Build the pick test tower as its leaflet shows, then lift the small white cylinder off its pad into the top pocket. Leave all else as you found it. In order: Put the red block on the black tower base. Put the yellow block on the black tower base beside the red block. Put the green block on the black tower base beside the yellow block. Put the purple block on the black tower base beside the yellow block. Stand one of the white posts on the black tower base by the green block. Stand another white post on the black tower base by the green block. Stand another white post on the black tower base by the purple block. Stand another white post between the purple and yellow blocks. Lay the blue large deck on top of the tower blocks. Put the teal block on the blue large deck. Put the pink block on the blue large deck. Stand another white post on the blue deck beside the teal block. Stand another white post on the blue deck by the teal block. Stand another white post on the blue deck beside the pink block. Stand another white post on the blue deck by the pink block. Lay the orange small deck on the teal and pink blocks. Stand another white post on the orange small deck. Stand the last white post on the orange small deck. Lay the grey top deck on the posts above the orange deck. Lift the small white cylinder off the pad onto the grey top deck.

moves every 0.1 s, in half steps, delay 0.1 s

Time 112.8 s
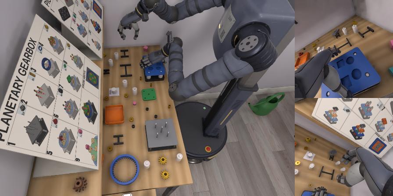C556 R481656449500600500400500510040t515519624i524574626m506574625r490540566l479539559e539656501 L514715461496599517599502513096t516530612i521377613m504376615r488376610l471382591e540671375

Ll500499499
L500498500
L500494500
L498482499
L492470494499502502500e484486495
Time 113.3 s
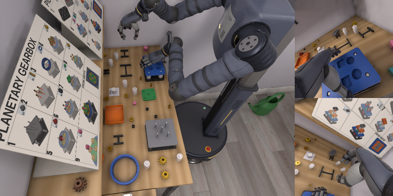C556 R481656449500600500400500510040t515519624i524574626m506574625r490540566l479539559e539656501 L514714461496599517599502513096t516530612i521377613m504376615r488376610l471380590e540671375

L466466475496506499500e472474477
L441470455493510499500e467468455
L424480438491514498500e469464441
L416490429488514498500e472462433
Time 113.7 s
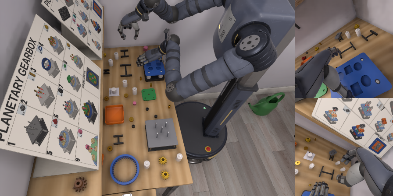C556 R481656449500600500400500510040t515519624i524574626m506574625r490540566l479539559e539656501 L506707454497599513600502507096t516530612i521377613m504376615r488376610l471380590e533665367

L414494425488514498500e475460436
L416496426488516498500
L422510431488514498500
L433526440490512500500
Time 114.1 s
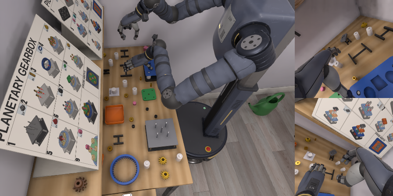C556 R481656449500600500400500510040t515519624i524574626m506574625r490540566l479539559e539656501 L487706438500600504600501496096t516530612i521377613m504376615r488376610l471380590e529657354

L453532456494508501500
L473528473497504500500
L489518488497502500500
hold
